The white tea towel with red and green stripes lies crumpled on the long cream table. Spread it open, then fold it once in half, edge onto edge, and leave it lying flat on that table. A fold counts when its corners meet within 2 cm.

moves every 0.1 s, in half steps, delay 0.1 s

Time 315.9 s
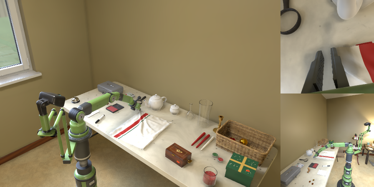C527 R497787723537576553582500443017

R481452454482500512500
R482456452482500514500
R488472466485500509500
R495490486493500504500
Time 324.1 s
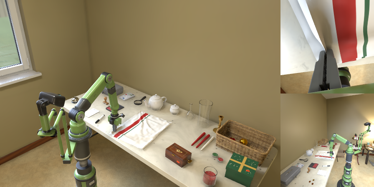C527 R446791638496600495579500439002

R487490486
R485498486498500501500
R485508488
R486514492498500501500
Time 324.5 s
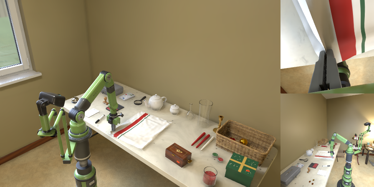C527 R444789636496600494579500439002

R487520495498500501500
R492520498497500503500
R496514501
hold
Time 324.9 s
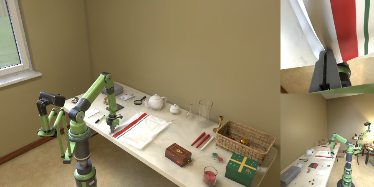C527 R442793635494600493579500439002

hold
hold
R519476505505500497500
R539452510508500494500
R552432514508500492500
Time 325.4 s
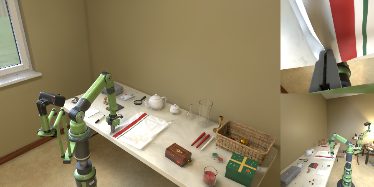C527 R445789636496600496579500439002

R556424515506500493500
R556420515505500495500
R557418513505500497500
R556416508
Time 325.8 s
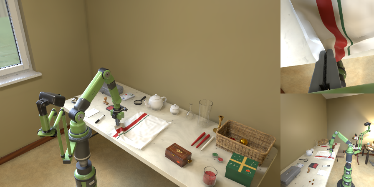C527 R456773639500600500579500439002

R556418506
R557418504
R548422504
R517444506
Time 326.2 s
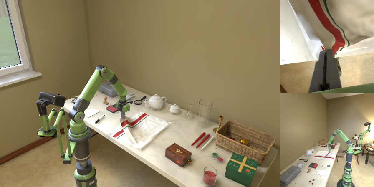C527 R466759640500600500579501439002

R480474511
R454508511
R447532507
R444546502
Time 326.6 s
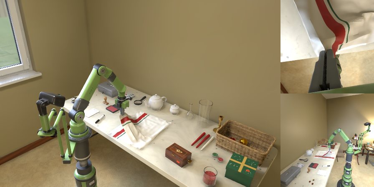C527 R460756641500600500579500439002

R446550500
R451554500
R455556499
R460558496
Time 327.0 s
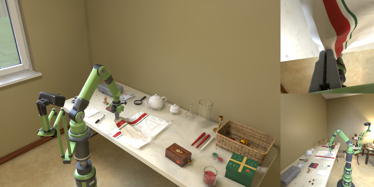C527 R450767641500600500579500439002

R464558497
R468560496498500499500
R470558494498500501500
R475556493495500503500
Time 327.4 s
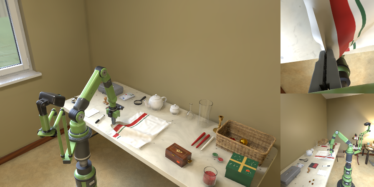C527 R444779640500600499579500439002

R477554492495500505500
R483548494495500505500
R487540493495500503500
R491536494495500503500
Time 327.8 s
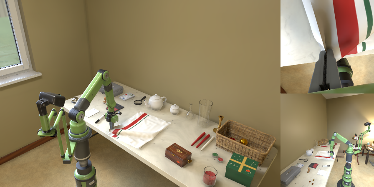C527 R440788639497600496579500439002

R492534492495500503500
R495522495
hold
R500502500
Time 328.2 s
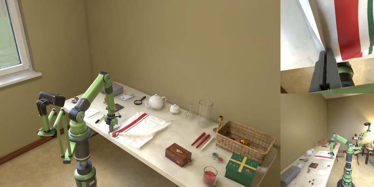C527 R439793638496600493579499439002

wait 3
R500504500
R500506500500500500511
R503504497
R508500494
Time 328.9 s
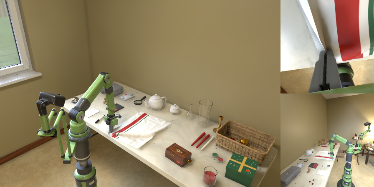C527 R439794638496600493579499439002

hold
R502498499
hold
hold
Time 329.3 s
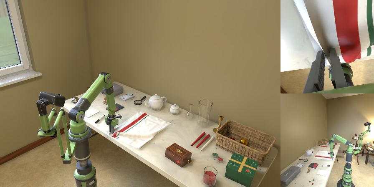C527 R440794637496600493579499439014

hold
R500482500
R500466500500502500521
R498460499500512500500
R496470499498526499500
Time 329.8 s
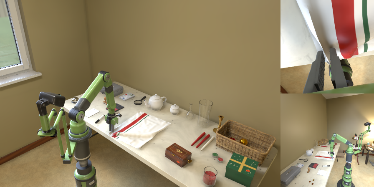C527 R440789637496600493577499437014

R494482498499536498500
R494492498497540497500
R494496500499542498500
R496496501499542498500
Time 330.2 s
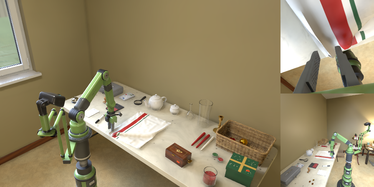C527 R439786637495600493558497419035

R494496500499542498500
R494498498497540497500
R494498498497542497500
R496498499499542498500
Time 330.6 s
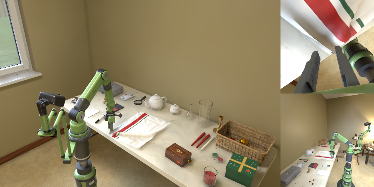C527 R438786637495600493532495406035

R496496499499542496500
R496496499499540496500
R496496499499542498500
R498498499499542498500
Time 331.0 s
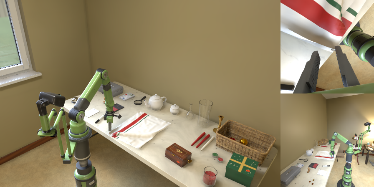C527 R437785637496600493504493400035

R498498499499542498500
R496498499499542498500
R496496499497542497500
R497496497497542497500
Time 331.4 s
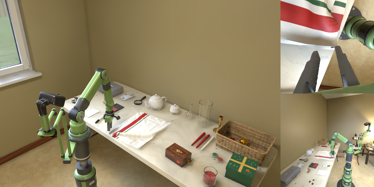C527 R436784636495600493475492404035

R497496497499542498500
R497498497499540498500
R499498498499526498500
hold
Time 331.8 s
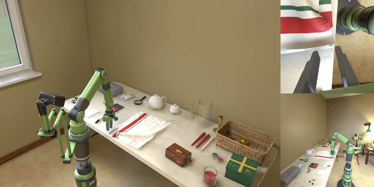C527 R436784636496600493451492413035

hold
hold
R492506498500500508500
R486510498502500515500
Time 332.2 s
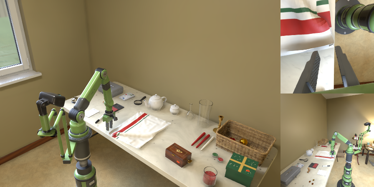C527 R435784636494600493450491414035

R483512495505500520500
R485512494507500520500
R487514493509500521500
R491516494511500520500
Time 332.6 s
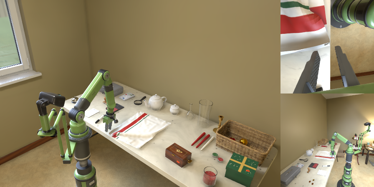C527 R433786635482598496451488413035

R493516494511502520500
R495516495512502518500
R501514496
R503512495503500505500
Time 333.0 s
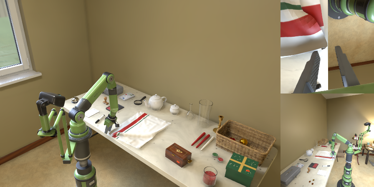C527 R431790633470595504452489413035

hold
hold
hold
R497500495
R494498490
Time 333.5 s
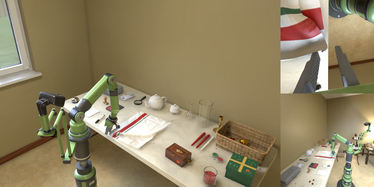C527 R432791633469595504452488413035

R495498488
R494498490
hold
R495500497
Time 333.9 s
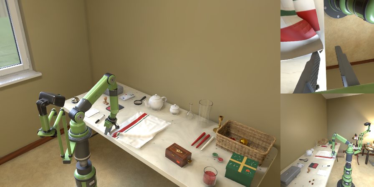C527 R431790631469595504452488413035

R494500498
R492502500
R492502500
R490502499
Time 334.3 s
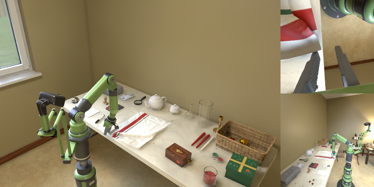C527 R430790631469595504452488413035

R490504497
R491506496
hold
hold
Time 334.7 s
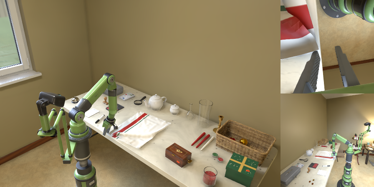C527 R428791630469595504452488413035

hold
R499502498
R498502493
R498504491
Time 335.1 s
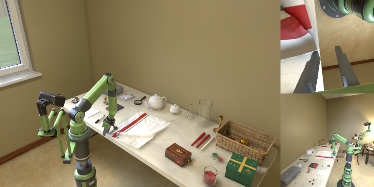C527 R427792630469595504452488413035

R500504492
R500502492
R500500492
hold
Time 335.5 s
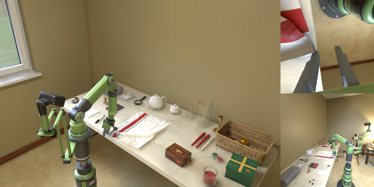C527 R427792628469595504452488413035

R501498498
R501492498
R502484499
R509472506
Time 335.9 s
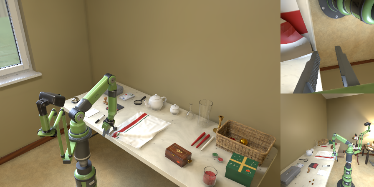C527 R427791628469595504452488413035

R517464515
R526466527
R528474534
R520486526
